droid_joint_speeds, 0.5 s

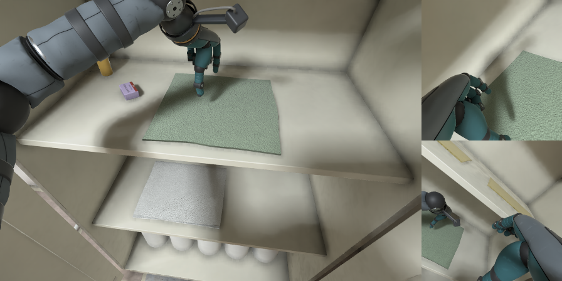R joints 170 16 -87 75 107 -109 62, 291 -35 1314, 32 -8 -94, 94 -6 33, 96, tips 15 -12 123, 21 106 124, 4 106 125, -13 107 122, -28 104 102. L joints 103 28 -80 77 73 -73 36, 586 77 1011, 9 -2 -100, -96 25 -9, 55, tips 17 1 124, 15 -94 125, 6 -44 74, -10 -40 66, -21 -39 60. Torso joints 618. Camera 135 11 1262, 70 9 -71, 13 -99 0

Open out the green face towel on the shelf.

[0.00, 0.01, 0.00, 0.02, 0.00, 0.00, 0.01, 0.00, 0.000, 0.000, 0.000, 0.000, 0.000, 0.000, 0.000, 0.000, 0.000, 0.000, 0.000, 0.000, 0.000, 0.000, 0.000, -0.10, 0.24, 0.04, 0.59, 0.22, -0.02, -0.10, 0.40, -0.003, 0.001, -0.001, 0.000, 0.000, 0.000, 0.000, 0.000, 0.000, 0.000, 0.000, 0.000, 0.000, 0.000, 0.000, 0.002]
